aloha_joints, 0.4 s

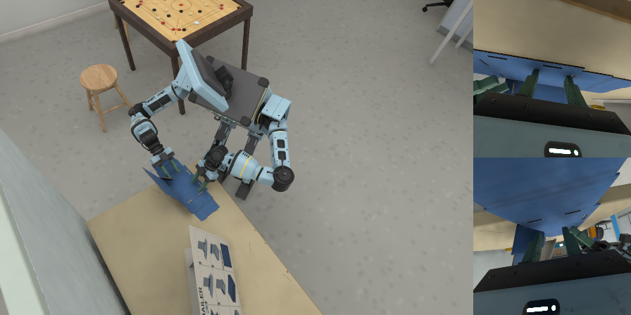R joints 90 39 -47 112 83 -65 -13, 542 -66 884, 25 76 -60, -95 32 0, 40. L joints 120 36 -83 124 -127 78 -115, 532 65 868, 59 -27 -77, 42 91 0, 50. Torso joints 282. Base. Camera 1119 544 2251, -50 -23 -83, -48 88 4
[2.097, 0.634, -1.448, 2.172, -2.211, 1.357, -2.001, 0.45, 1.579, 0.689, -0.818, 1.961, 1.446, -1.128, -0.226, 0.36, 0.282, 0.000, 0.000, 0.000]

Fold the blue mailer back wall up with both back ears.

[2.093, 0.630, -1.454, 2.168, -2.210, 1.358, -2.002, 0.45, 1.581, 0.681, -0.820, 1.943, 1.447, -1.128, -0.237, 0.36, 0.281, 0.000, 0.000, 0.000]
